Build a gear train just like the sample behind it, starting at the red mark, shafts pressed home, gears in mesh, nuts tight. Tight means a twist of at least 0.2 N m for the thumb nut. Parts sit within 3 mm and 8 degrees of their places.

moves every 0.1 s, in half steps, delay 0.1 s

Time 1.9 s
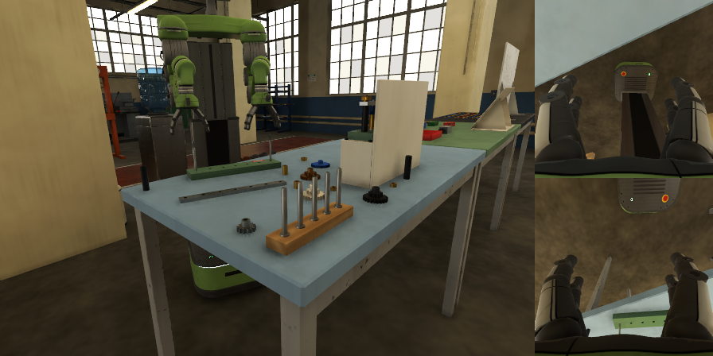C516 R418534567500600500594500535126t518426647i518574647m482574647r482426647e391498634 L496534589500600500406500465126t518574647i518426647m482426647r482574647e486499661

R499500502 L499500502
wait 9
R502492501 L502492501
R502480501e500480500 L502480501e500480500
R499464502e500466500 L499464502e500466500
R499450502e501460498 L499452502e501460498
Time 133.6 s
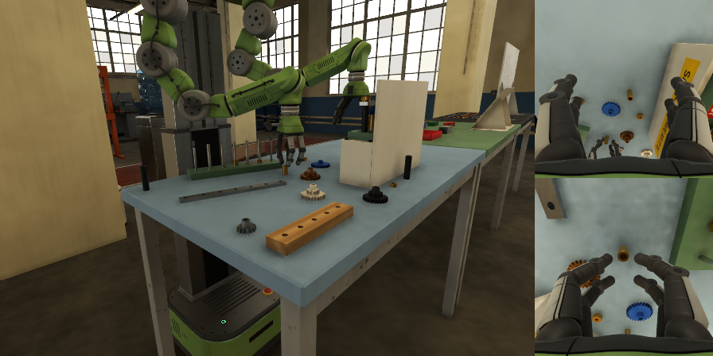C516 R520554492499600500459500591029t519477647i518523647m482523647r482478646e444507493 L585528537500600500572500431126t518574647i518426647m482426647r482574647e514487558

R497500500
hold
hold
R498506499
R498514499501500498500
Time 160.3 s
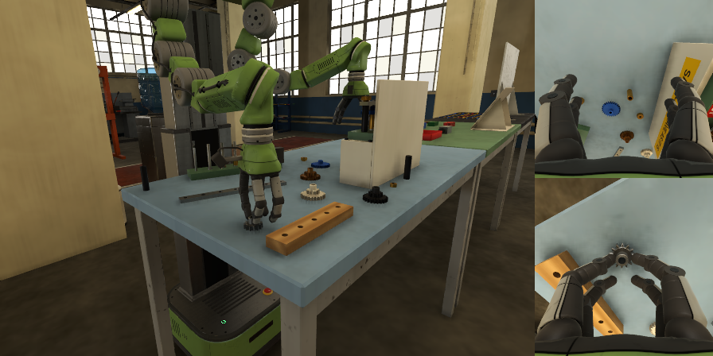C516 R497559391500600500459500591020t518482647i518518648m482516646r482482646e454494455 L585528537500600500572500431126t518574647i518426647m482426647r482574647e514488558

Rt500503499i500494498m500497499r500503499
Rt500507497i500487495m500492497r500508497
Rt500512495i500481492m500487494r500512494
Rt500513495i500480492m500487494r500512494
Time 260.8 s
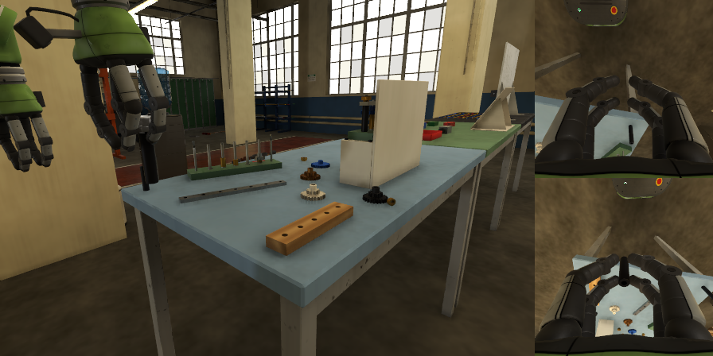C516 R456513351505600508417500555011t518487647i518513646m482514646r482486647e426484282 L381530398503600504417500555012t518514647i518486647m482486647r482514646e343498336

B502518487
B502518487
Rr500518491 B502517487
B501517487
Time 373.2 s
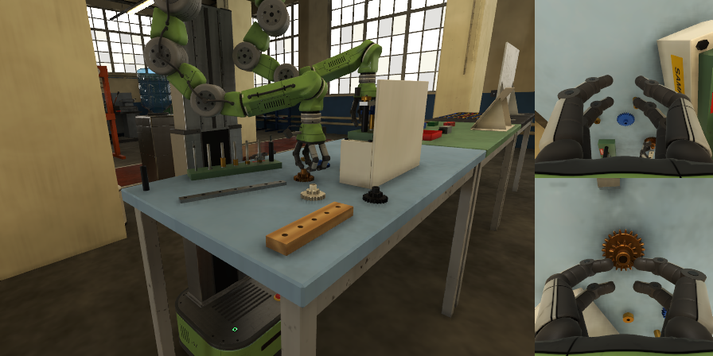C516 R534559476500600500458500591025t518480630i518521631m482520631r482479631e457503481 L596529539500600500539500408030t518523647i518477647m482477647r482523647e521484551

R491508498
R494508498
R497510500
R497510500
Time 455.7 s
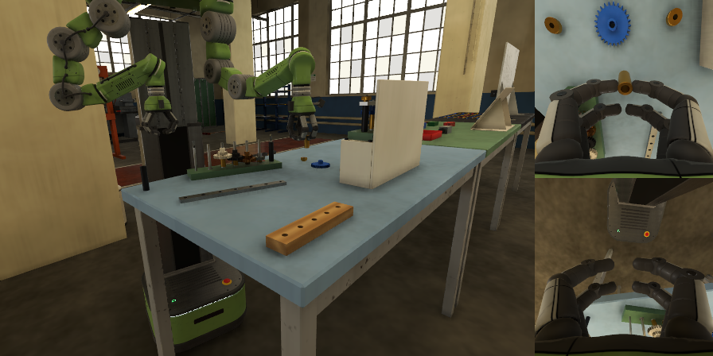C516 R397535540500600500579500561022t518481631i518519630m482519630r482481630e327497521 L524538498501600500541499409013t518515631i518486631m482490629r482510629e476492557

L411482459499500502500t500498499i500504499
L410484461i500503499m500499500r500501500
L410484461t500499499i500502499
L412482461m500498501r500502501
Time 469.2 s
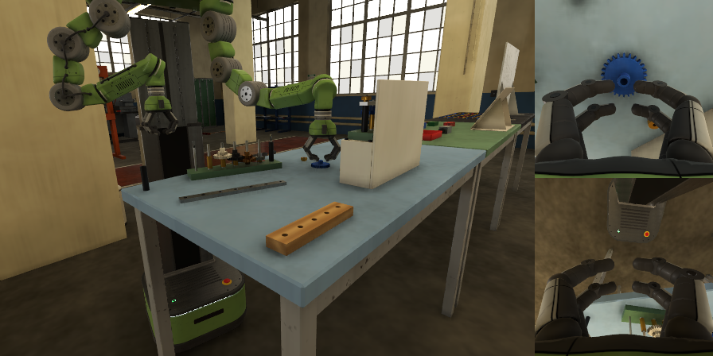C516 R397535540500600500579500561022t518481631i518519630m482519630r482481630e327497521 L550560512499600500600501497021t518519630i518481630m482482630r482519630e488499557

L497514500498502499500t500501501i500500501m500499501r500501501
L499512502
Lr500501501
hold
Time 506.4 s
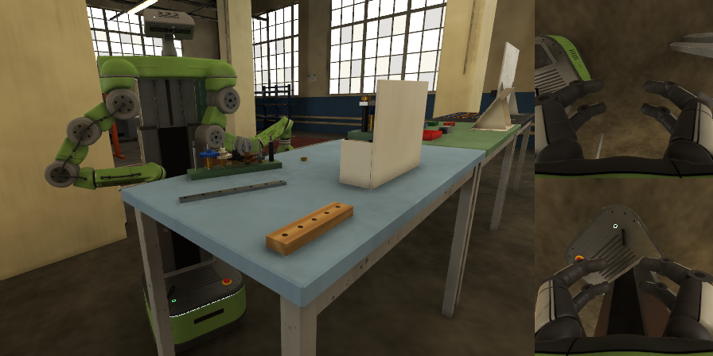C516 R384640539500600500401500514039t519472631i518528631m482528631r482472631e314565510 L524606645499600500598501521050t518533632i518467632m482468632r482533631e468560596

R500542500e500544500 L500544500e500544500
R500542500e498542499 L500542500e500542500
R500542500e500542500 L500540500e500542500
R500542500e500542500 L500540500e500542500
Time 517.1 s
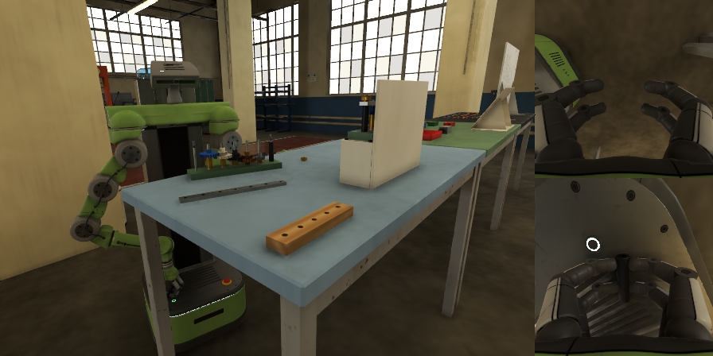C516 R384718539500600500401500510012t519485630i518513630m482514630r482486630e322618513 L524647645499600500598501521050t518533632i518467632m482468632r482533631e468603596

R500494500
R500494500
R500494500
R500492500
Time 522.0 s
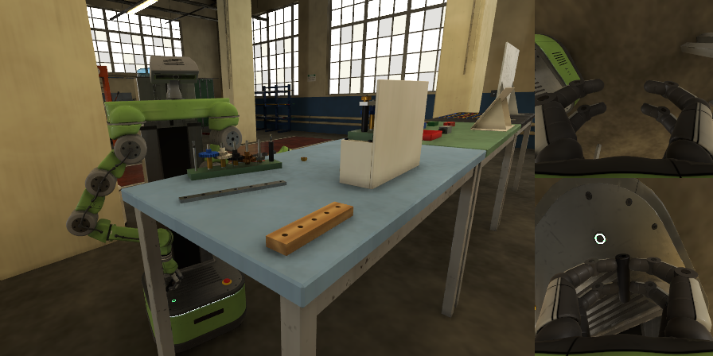C516 R384707539500600500401500510012t519485630i518513630m482514630r482486630e321609512 L524640645499600500598501521050t518533632i518467632m482468632r482533631e468595596

R500450500e496458499 L500450500e500454500
R500456500e497460500 L500456500e500458500
R500460500e499462502 L500460500e500460500
R500460500e500462500 L500460500e500462500
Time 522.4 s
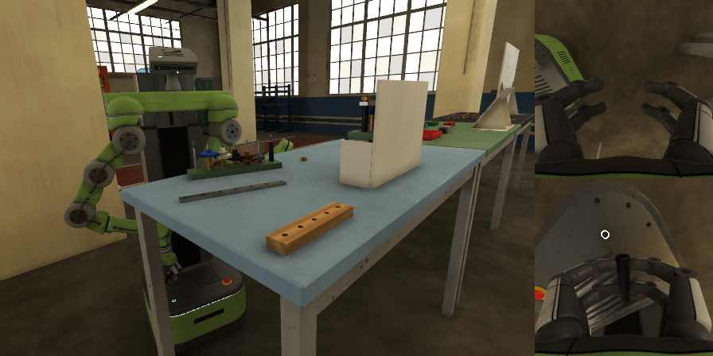C516 R384697539500600500401500510012t519485629i518513630m482514630r482486630e320600512 L524630645499600500598501521050t518533632i518467632m482468632r482533631e469586596

R500462500e500462500 L498464499e498464499
R500462500e500462500 L500462500e500464500
R500464500e500462500 L500462500e500464500
R500462500e499462502 L500460500e500462500
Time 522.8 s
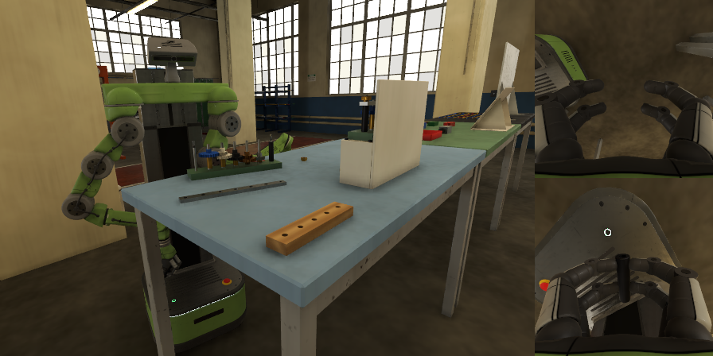C516 R384688539500600500401500510012t519485629i518513630m482514630r482486630e320592512 L524621645499600500598501521050t518533632i518467632m482468632r482533631e469578596

R500460500e499462502 L500462500e498462499
R500462500e500462500 L500462500e500462500
R500462500e500462500 L500462500e498462499
R500462500e500462500 L500462500e498462499
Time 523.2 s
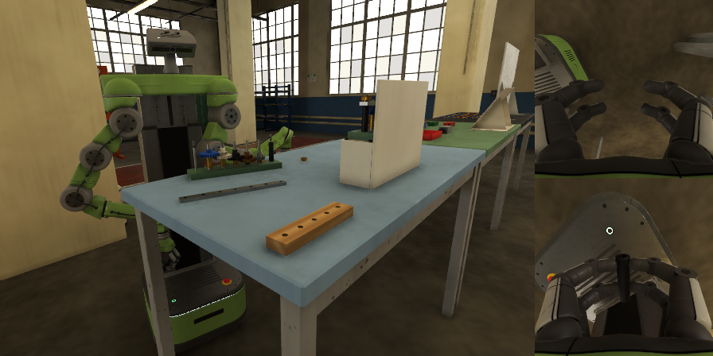C516 R384680539500600500401500510012t519485629i518513630m482514630r482486630e320584512 L524612645500600500598500521050t518533632i518467632m482468632r482533631e469569596

R500462500e500462500 L498462499e498462499
R500460500e500460500 L498460499e500462500
R500460500e499460502 L500460500e500462500
R498460499e499460502 L500460500e500460500
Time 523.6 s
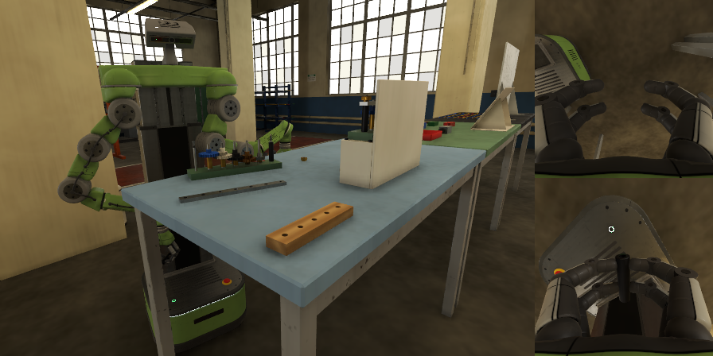C516 R384672539500600500401500510012t519485629i518513630m482514630r482486630e320575512 L524605645499600500598501521050t518533632i518467632m482468632r482533631e468561596

R500460500e500460500 L500460500e500460500
R500460500e500460500 L500460500e500460500
R500460500e500460500 L500460500e500460500
R500460500e500460500 L501460498e500460500
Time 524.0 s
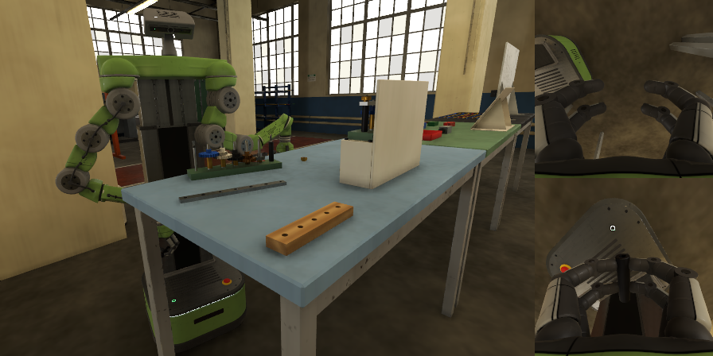C516 R384663539500600500401500510012t519485629i518513630m482514630r482486630e320567512 L524595645499600500598501521050t518533632i518467632m482468632r482533631e468552596

R500460500e500460500 L500460500e500460500
R500460500e500460500 L500460500e500462500
R500460500e500460500 L498460499e498462499
R500460500e500460500 L498460499e498460499
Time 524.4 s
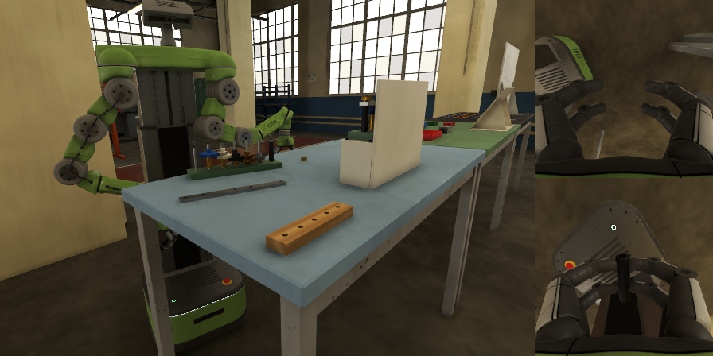C516 R384655539500600500401500510012t519485629i518513630m482514630r482486630e320558512 L524588645499600500598501521050t518533632i518467632m482468632r482533631e468544596

R500458500e497460500 L500458500e500458500
R500460500e498462499 L500462500e500462500
R498464499e500462500 L500464500e500464500
R500460500e500460500 L500460500e500462500
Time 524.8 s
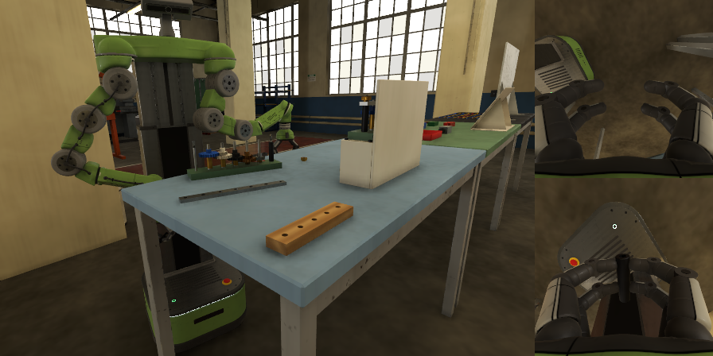C516 R384646539500600500401500510012t519485629i518513630m482514630r482486630e320550512 L524579645499600500598501521050t518533632i518467632m482468632r482533631e468536596

R500460500e500460500 L500458500e500460500
R500460500e498462499 L500460500e500460500
R500462500t500505498m500492496r500508496e498462499 L500462500e500462500
R500462500e500462500 L500462500e498462499
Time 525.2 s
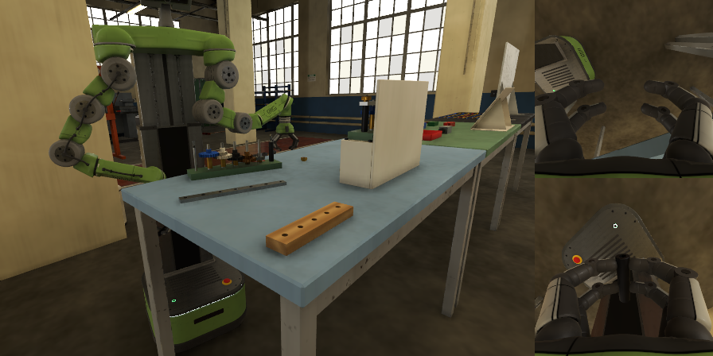C516 R384637539500600500401500510012t519485630i518513630m482514630r482486630e320542512 L524570645499600500598501521050t518533632i518467632m482468632r482533631e469527596

R500462500e499462502 L498462499e498462499
R498462499e499462502 L498462499e498464499
R498462499e500462500 L500462500e500464500
R500462500e500462500 L500462500e500462500
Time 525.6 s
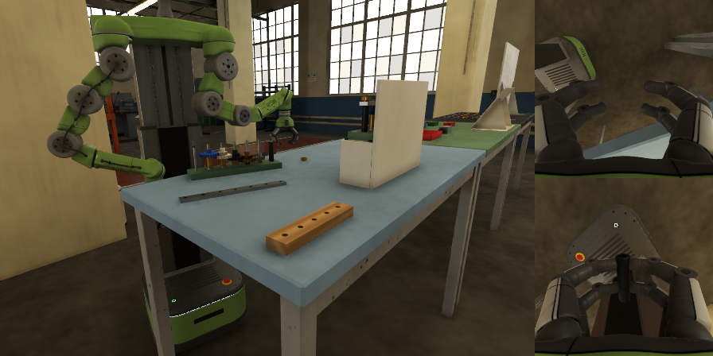C516 R384630539500600500401500510012t519485630i518513630m482514630r482486630e320533512 L524563645499600500598501521050t518533632i518467632m482468632r482533631e468519596

R500460500e500462500 L500462500e500462500
R500460500e500462500 L500462500e500462500
R500462500e500462500 L500460500e500462500
R500464500e500462500 L498462499e498464499
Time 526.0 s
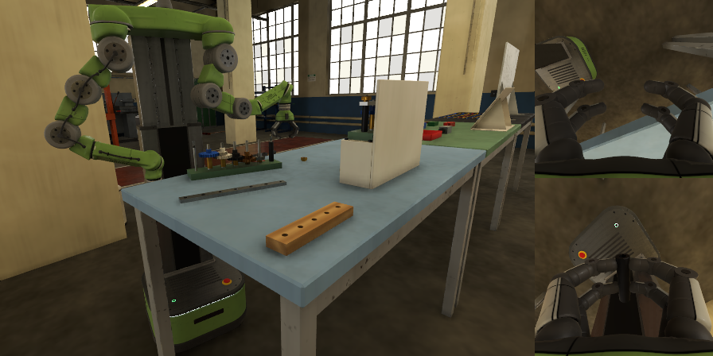C516 R384621539500600500401500510012t519485630i518513630m482514630r482486630e320525512 L524554645499600500598501521050t518533632i518467632m482468632r482533631e469511596

R500466500e500462500 L500466500e498466499
R500470500e502464501 L500472500e498468499
R500478500e502472501 L500478500e498474499
R500486500e500482500 L498486499e498484499
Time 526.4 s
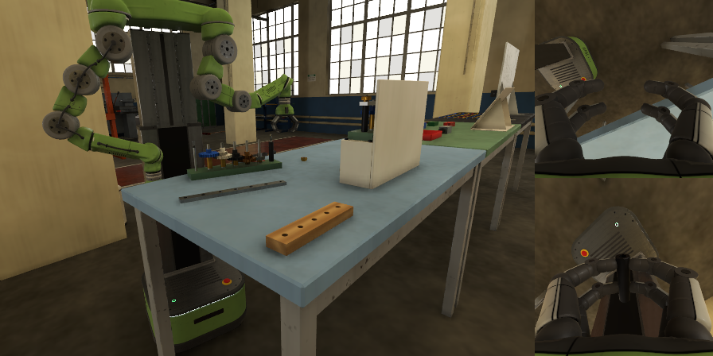C516 R384615539500600500401500510012t519485630i518513630m482514630r482486630e321518513 L524548645499600500598501521050t518533632i518467632m482468632r482533631e468504596

R500492500 L500492500
L500496500
hold
hold
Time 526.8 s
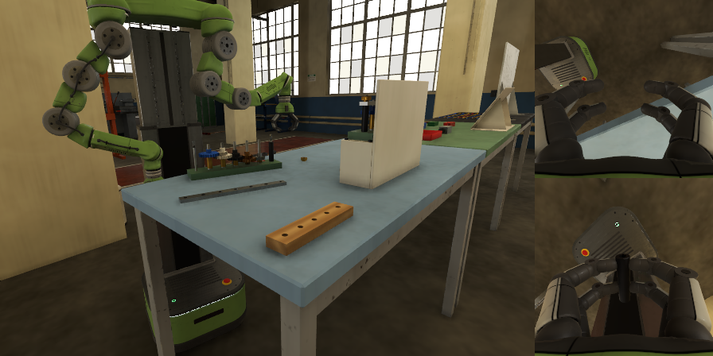C516 R384614539500600500401500510012t519485630i518513630m482514630r482486630e321517513 L524547645499600500598501521050t518533632i518467632m482468632r482533631e468503596

hold
R498492499e497492500 L500494500e498494499
R498480499e497480500 L500480500e498480499
R500464500e498468499 L498464499e500466500
R500450500e497460498 L498450499e500458500
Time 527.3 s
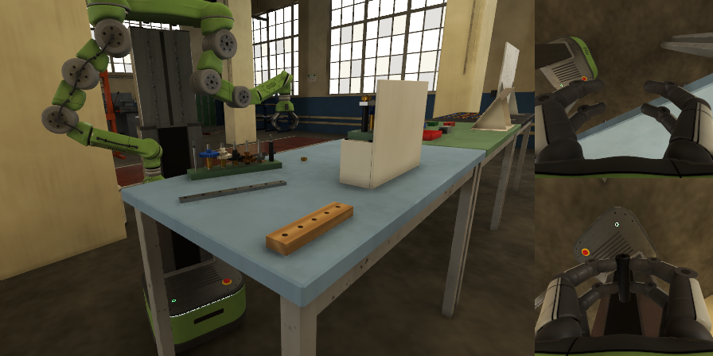C516 R384610539500600500401500510012t519485630i518513630m482514630r482486630e320513512 L524543645499600500598501521050t518533632i518467632m482468632r482533631e468499596

R500454500e498460499 L500454500e500460500
R500460500e500462500 L500460500e500462500
R500462500e500462500 L500462500e500462500
R500464500e500462500 L500464500e500462500
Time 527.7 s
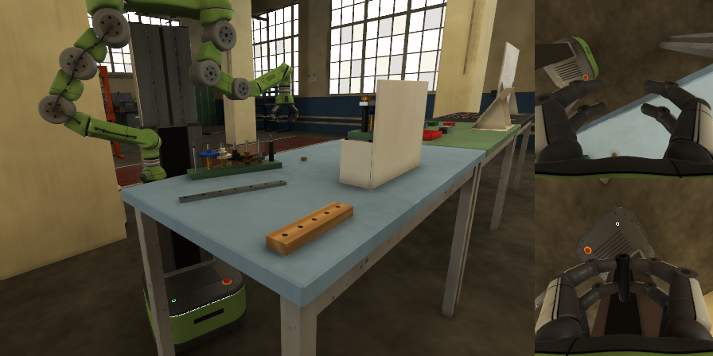C516 R384599539500600500401500510012t519485630i518513630m482514630r482486630e320505512 L524532645499600500598501521050t518533632i518467632m482468632r482533631e468491596

R500466500e502464501 L500466500e498464499
R500476500i500492495r500507497e503468502 L500476500e498472499
hold
hold
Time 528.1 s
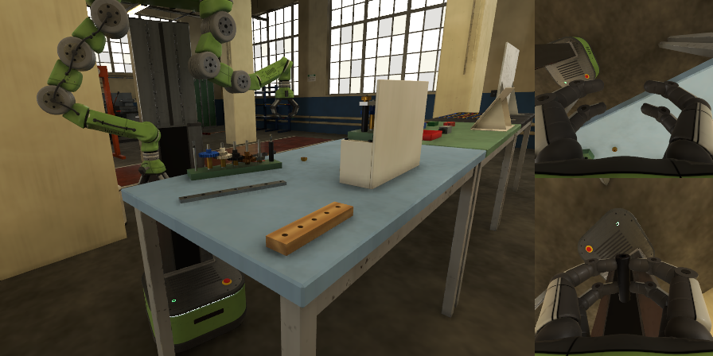C516 R384596539500600500401500510012t519485630i518513629m482514630r482486630e321499513 L524529645499600500598501521050t518533632i518467632m482468632r482533631e468485596

hold
hold
hold
R500490497498498499500 L502500494
R503480492496496499500 L507500488500502500500
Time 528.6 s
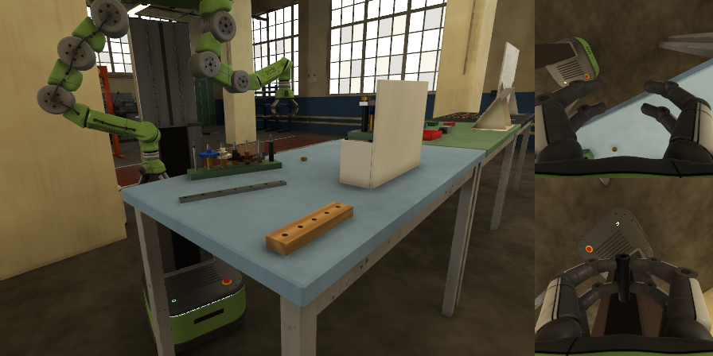C516 R384595539500600500400500510012t519485630i518513629m482514630r482486630e321499512 L524529645499600500598501521050t518533632i518467632m482468632r482533631e468485596

R505470489493496500500 L510500483500506500500
R508462486492496501500 L515500479500508500500
R510452483489494502500 L519500474500510500500
R514444478484492501500 L521500471500512500500
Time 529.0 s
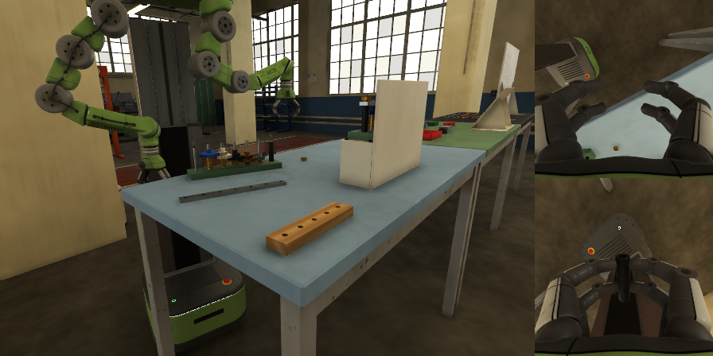C516 R386587536500600493400500506012t519485630i518513629m482514630r482486630e320497512 L528529640499600500599501516050t518533632i518467632m482468632r482533631e469485595

R516438475483492500500 L523500465500514500500
R516434472483492500500 L527502460500514500500
R516430472482490501500 L529500454498516499500
R517430470482490501500 L531500448498518499500
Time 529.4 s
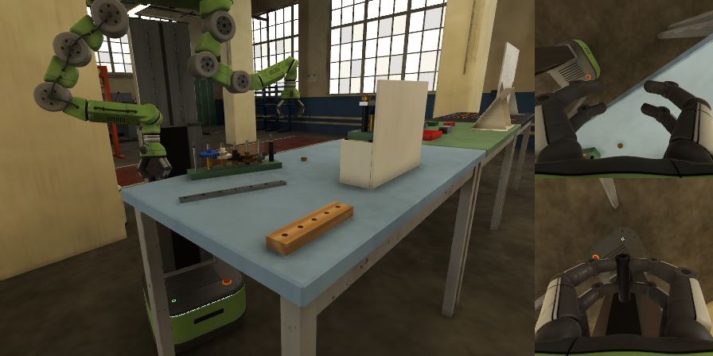C516 R389575531501599483400501500012t519485630i518513629m482514630r482486630e320496511 L533529633499600500600501507050t518533632i518467632m482468632r482533631e470485593

R518434469482492501500 L530500445500520500500
R521436468480492500500 L527500443500520500500
R522440467474488498500 L525500442498520499500
R524446468471486496500 L524500441498520499500
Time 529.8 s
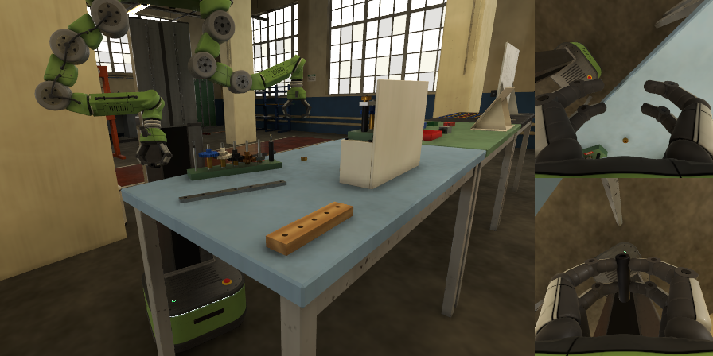C516 R393561524502595470400501494012t519485630i518513629m482514630r482486630e322496511 L539530621499600501600501492050t518533632i518467632m482468632r482533631e471486590

R526450465469486495500 L521498441498520499500
R528452461468484494500e523504482 L519500440498520499500
R528452461468484494500 L517500440500520500500
R528454461468484494500 L513500438500518500500
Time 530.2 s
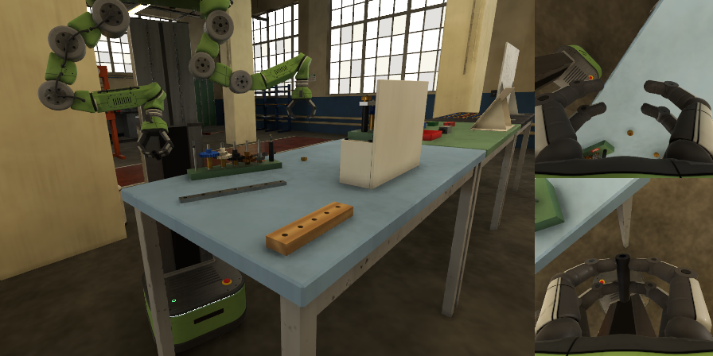C516 R399550515511586450402502482012t519485630i518513629m482514630r482486630e326496507 L544530608499600500597501477050t518533632i518467632m482468632r482533631e472486588

R530454460468486494500 L511500438498518499500
R530456460468486494500 L509500440498520499500
R531458461468484494500 L508498439498520499500
R534458463469484492500 L506498438498520499500
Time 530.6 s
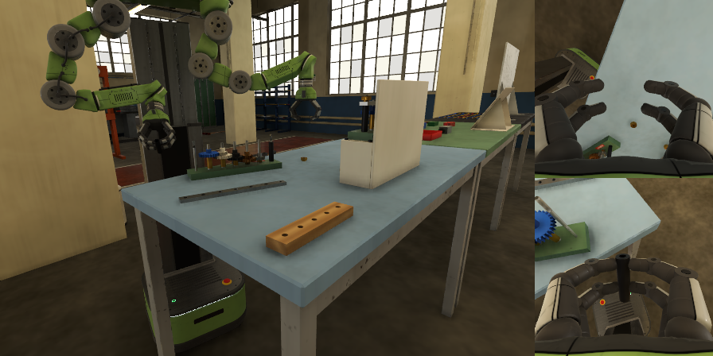C516 R406540506521572434404501471012t519485630i518513629m482514630r482486630e328495507 L547530595499600501593501463050t518533632i518467632m482468632r482533631e473486585

R537462470470486490500 L503498438500520500500
R538466476471486489500 L501498438500520500500
R538470478471484486500 L498498439497518500500
R540472480472484484500 L498500439497518500500
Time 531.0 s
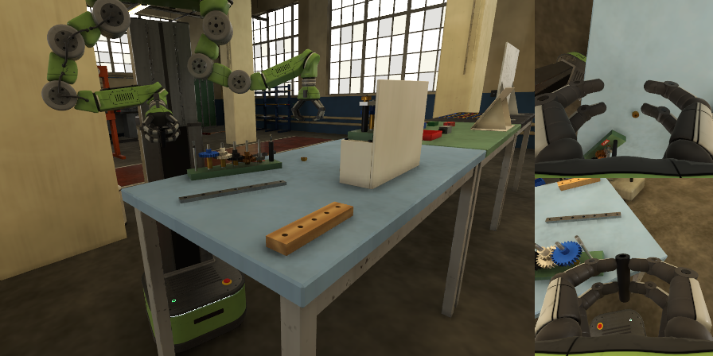C516 R416531499535552422409501459012t519485630i518513629m482514630r482486630e328496507 L547530579499600501585501448050t518533632i518467632m482468632r482533631e473486582

R542472484473484483500 L496500438498520499500
R543474485473484483500t500505497i500492497r500508496 L491500438500520500500
R542474486472484484500 L488500439499520502500
R538478486473484485500 L486500438497520500500
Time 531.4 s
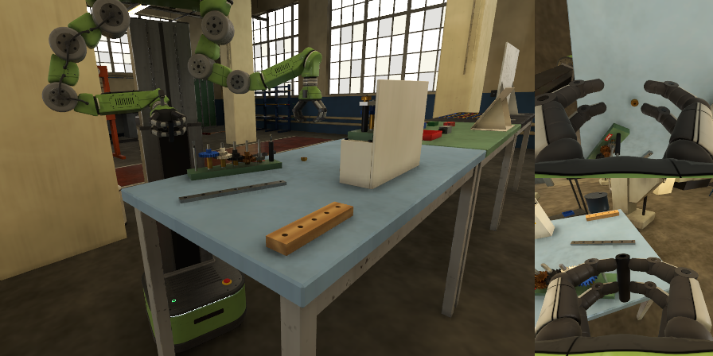C516 R426524495549530418414501449012t519485630i518513630m482514630r482486630e327498511 L546530565499600501577501436050t518533632i518467632m482468632r482533631e473486579

R531482488476486485500 L484500441498518499500
R526488492479488487500 L481498444498518499500
R522492494484490491500 L481498449500518500500
R519492494488492493500 L483498453499516502500
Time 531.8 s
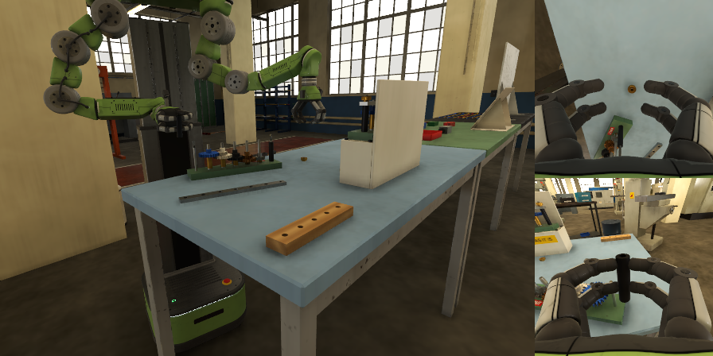C516 R432521493558513419419500442012t519485630i518513630m482514630r482486630e325499516 L543530553500600501567501426050t518533632i518467632m482468632r482533631e472486576

R520494493492492494500 L484498458497514500500
R525496493494492495500 L484498464498512499500
R528500493492492494500 L487500471500510500500
R526504492492492491500 L491500476499508502500
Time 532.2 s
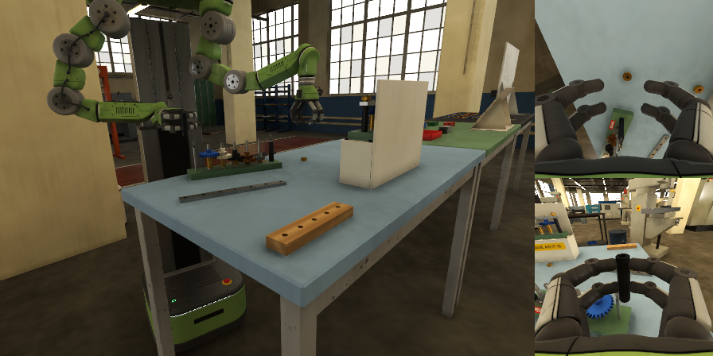C516 R438520491562506422422500438012t519485630i518513630m482514630r482486630e325501522 L540530544500600501560501420050t518533632i518467632m482468632r482533631e471486575

R522504494493494492500 L491498481499506502500
R515504496495496496500 L492498487498506499500
R508502499497496498500 L495498494
hold
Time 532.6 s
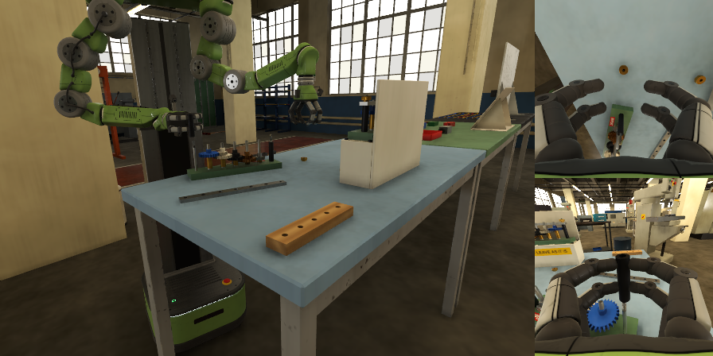C516 R442521490565500424424500435012t519485630i518513630m482514630r482486630e326503527 L538530541500600500557500418050t518533632i518467632m482468632r482533631e471486574

hold
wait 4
R499498502
L498500503
hold
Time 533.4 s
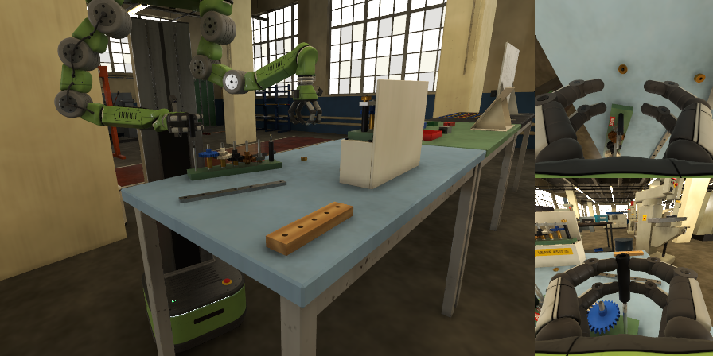C516 R442521490566500424424500434012t519485630i518513630m482514630r482486630e326503527 L538530541500600500557500418050t518533632i518467632m482468632r482533631e471486574

L499498502
R499498502
R499500502
R500502500
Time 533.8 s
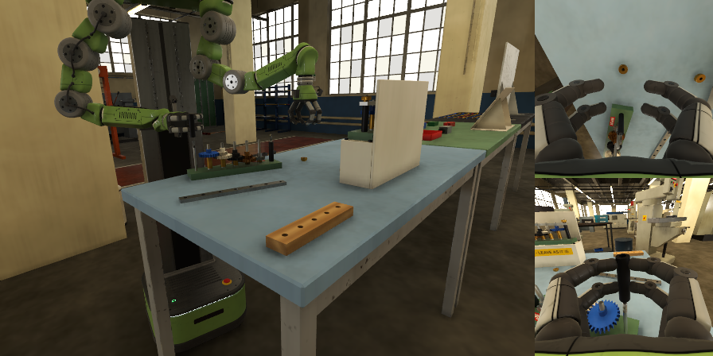C516 R442521490565500424424500435012t519485630i518513630m482514630r482486630e326503527 L538530541500600500557500418050t518533632i518467632m482468632r482533631e471486574

R500506500
R498506499
R497506500
R499506502
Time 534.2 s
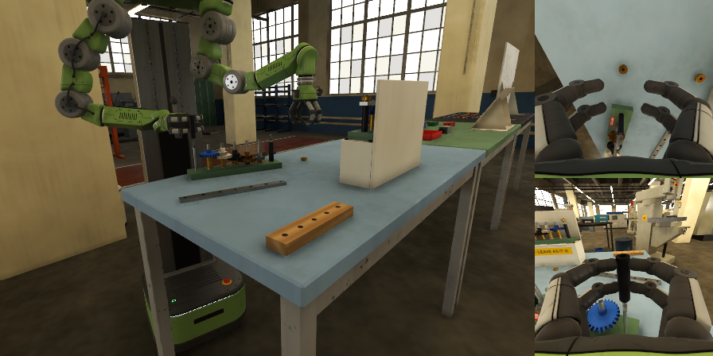C516 R442522489566500424424500434012t519485630i518513630m482514630r482486630e326503527 L538530541500600500557500418050t518533632i518467632m482468632r482533631e471486574

R499504502
hold
hold
R499502502
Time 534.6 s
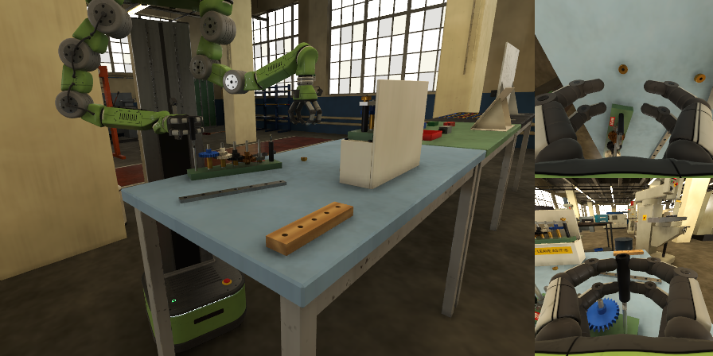C516 R442523489566500424424500434012t519485630i518513630m482514630r482486630e327503527 L538530541500600500557500418050t518533632i518467632m482468632r482533631e471486574

hold
R499502502
R499502502
R499502502
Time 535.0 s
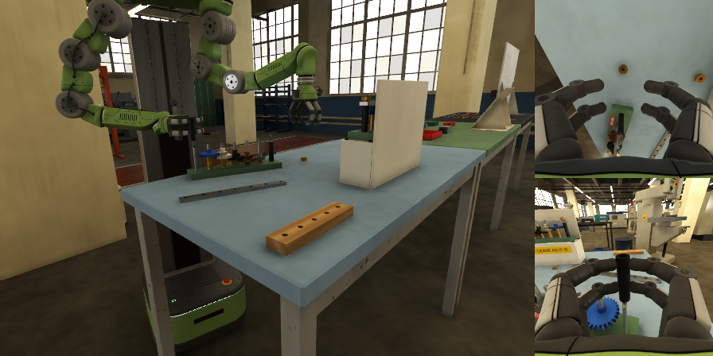C516 R442524489565500424424500435012t519485630i518513630m482514630r482486630e327503527 L538530541500600500557500418050t518533632i518467632m482468632r482533631e471486574

R500502500
R500502500
R499502502
R499504502
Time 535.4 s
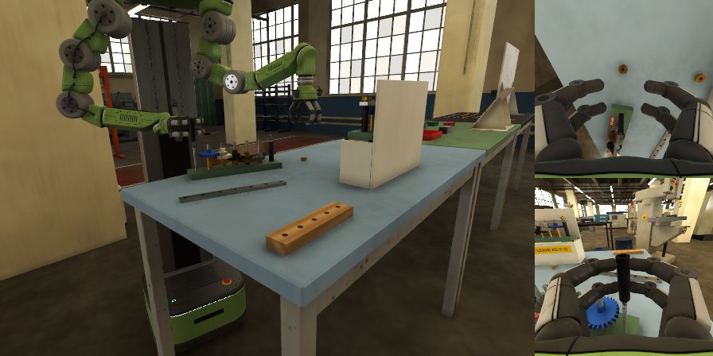C516 R442525489566500424424500434012t519485630i518513630m482514630r482486630e327504527 L538530541500600500557500418050t518533632i518467632m482468632r482533631e471486574

R499504502
R499504502
R498504503i501492496m501493497
hold
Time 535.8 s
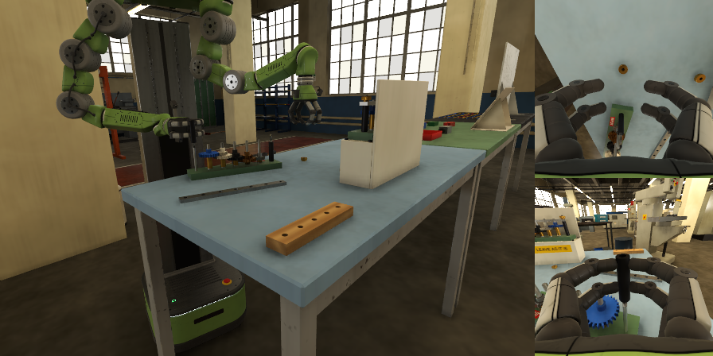C516 R442526490566500424424500434012t519485630i518513630m482514630r482486630e327504527 L538530541500600500557500418050t518533632i518467632m482468632r482533631e471486574

hold
hold
R500502500
R500506500
R499510502
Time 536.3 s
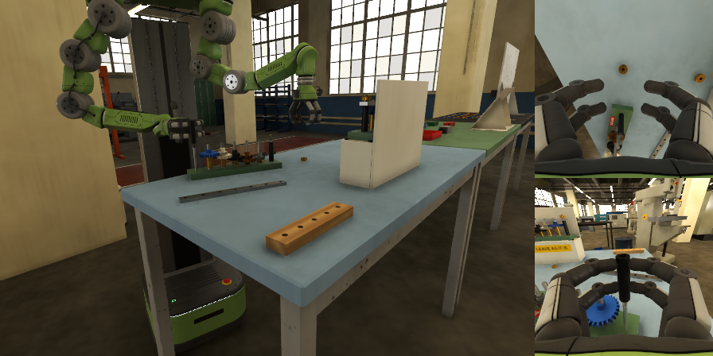C516 R442526489566500424424500434012t519485630i518513630m482514630r482486630e328504527 L538530541500600500557500418050t518533632i518467632m482468632r482533631e471486574

R499514502
R500516500
R498518499
R499518502
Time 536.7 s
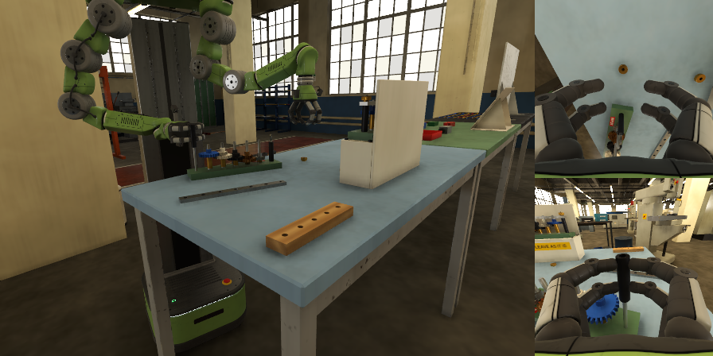C516 R442531489565500424424500435012t519485630i518513630m482514630r482486630e328505528 L538530541500600500557500418050t518533632i518467632m482468632r482533631e471486574

R499518502
R500518500503500500500
R500520500
R499518502
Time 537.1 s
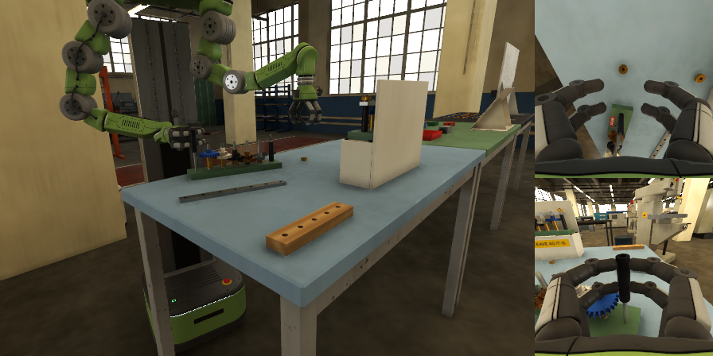C516 R442534489565501424424501435012t519485630i518513630m482514630r482486630e330506528 L538530541500600500557500418050t518533632i518467632m482468632r482533631e471486574

R499516502
R500514500
R500512500
hold
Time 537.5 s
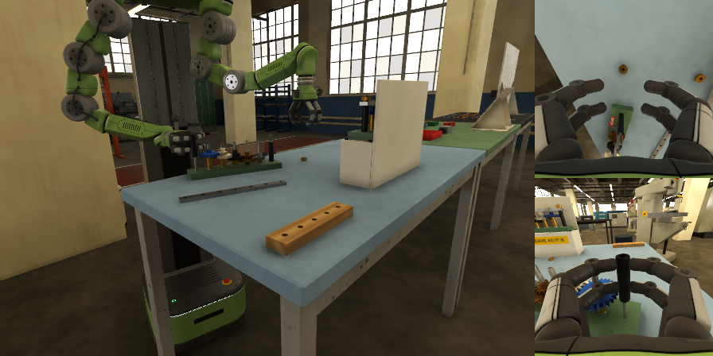C516 R442538489565501424424501435012t519486630i518513630m482514630r482486630e331506528 L538530541500600500557500418050t518533632i518467632m482468632r482533631e471486574

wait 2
Rt500503499i500496498m500496499r500504498
Rt500501500i500499500m500499500r500501500
Rt500499500i500501500m500501500r500499500
Rt500498500i500501500m500502500r500498500
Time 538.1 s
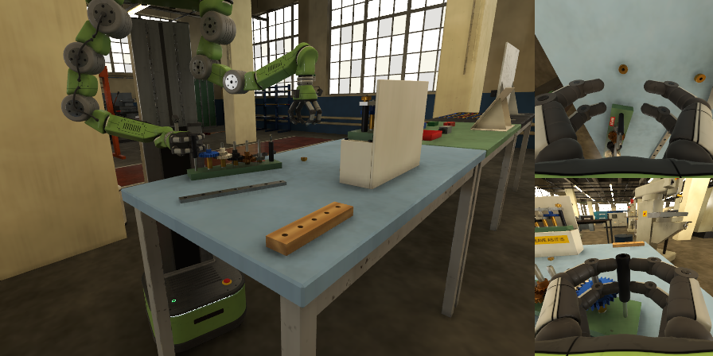C516 R442538489565501424424501435013t519485630i518514630m482514631r482485630e331506528 L538530541500600500557500418050t518533632i518467632m482468632r482533631e471486574

R500500500t500497500i500502500m500502500r500498500
Rt500497500i500503500m500503500r500497500
Rt500495500i500506500m500505500r500495500
Rm500505500
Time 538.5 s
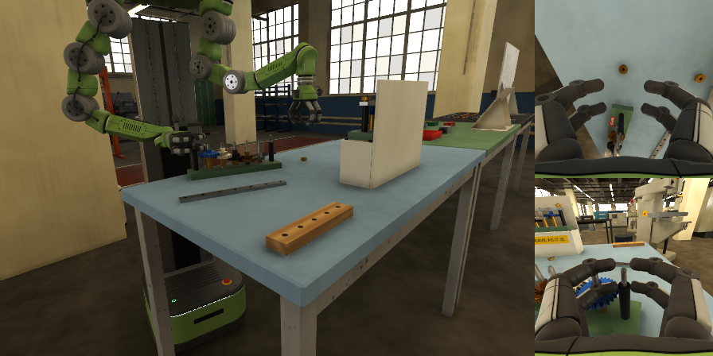C516 R442538489565501424424501435020t519481630i518517630m482518631r482482630e331506528 L538530541500600500557500418050t518533632i518467632m482468632r482533631e471486574

hold
hold
Rt500500501
hold
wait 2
